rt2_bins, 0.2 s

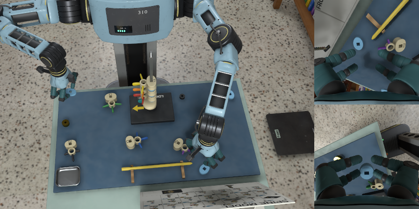R 312 -277 72, 1 0 -100, -93 37 -1, 15, tips 19 -15 108, 19 16 107, -19 22 110, -19 -21 110. L 619 208 81, -2 0 -100, -77 -64 1, 42, tips 19 29 114, 19 -29 114, -19 -27 113, -19 28 113. Base. Camera 1106 1 1219, -53 5 -85, 8 100 1

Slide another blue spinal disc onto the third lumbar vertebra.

0 134 151 159 128 129 154 222 128 128 128 128 128 128 128 128 128 128 128 128 134 135 115 128 129 129 161 128 128 128 128 128 128 128 128 128 128 128 128 128 128 128
